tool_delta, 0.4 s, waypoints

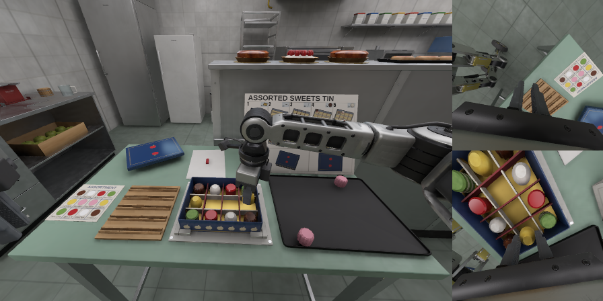R 63 343 309, 0 100 0, 38 0 93, 30. L -336 237 146, 0 100 0, -44 0 90, 16. Base. Camera 1268, 0 54 84, 100 0 0

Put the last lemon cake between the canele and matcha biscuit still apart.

R499500505500500500499 L500500500 B500500500
